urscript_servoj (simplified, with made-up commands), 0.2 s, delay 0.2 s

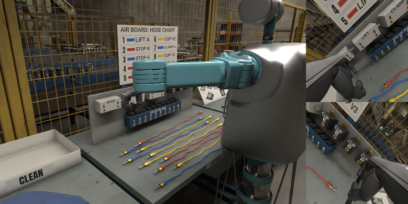R joints 101 70 -105 109 64 -52 44, 512 -344 189, 0 0 -100, 100 8 0, 12, tips 17 28 106, 18 67 108, 6 44 74. L joints 102 72 -106 120 55 -61 63, 478 326 188, 0 0 -100, -100 -8 0, 12, tips 17 -28 106, 17 -67 108, 6 -44 74. Torso joints 379. Base. Camera -265 934 541, 68 -67 -30, -70 -71 0
right: servoj([1.7687, 1.2267, -1.8366, 1.8989, 1.1207, -0.9030, 0.7732])
right: rq_move(222)
right: set_thumb([0.017, 0.028, 0.106])
right: set_index([0.018, 0.067, 0.108])
right: set_middle([0.006, 0.044, 0.074])
left: servoj([1.7744, 1.2511, -1.8433, 2.0924, 0.9581, -1.0699, 1.1067])
left: rq_move(223)
left: set_thumb([0.017, -0.028, 0.106])
left: set_index([0.017, -0.067, 0.108])
left: set_middle([0.006, -0.044, 0.074])
set_torso([0.379])
set_base([0.000, 0.000, 0.0000])

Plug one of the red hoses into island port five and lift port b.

right: servoj([1.5596, 1.1232, -1.9100, 1.7506, 0.9050, -0.6768, 0.9158])
right: rq_move(239)
right: set_thumb([0.018, 0.034, 0.104])
right: set_index([0.019, 0.058, 0.105])
right: set_middle([0.006, 0.044, 0.072])
left: servoj([1.5578, 1.1602, -1.9406, 1.9925, 0.6513, -0.9089, 1.3338])
left: rq_move(226)
left: set_thumb([0.017, -0.027, 0.106])
left: set_index([0.017, -0.063, 0.107])
